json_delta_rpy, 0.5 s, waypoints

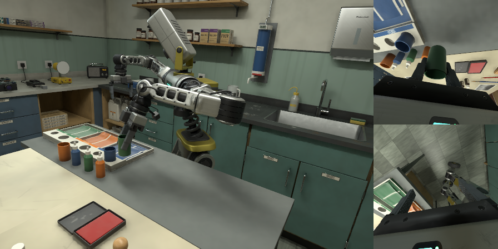R 330 -290 162, -3 8 -100, -91 -41 0, 109. L 352 362 130, 41 9 -91, -22 98 0, 43. Base. Camera 380 1145 466, -30 -90 -31, -95 29 7

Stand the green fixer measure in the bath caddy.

{"right": {"position": {"x": 0.0, "y": 0.1, "z": -0.2}}, "left": {"position": {"x": 104.1, "y": -159.5, "z": -1.7}, "rotation": {"roll": -0.4, "pitch": -0.1, "yaw": -13.4}, "grip": 0.34}, "base": {"forward": -0.2, "left": 0.0, "turn_left": 0.0}}
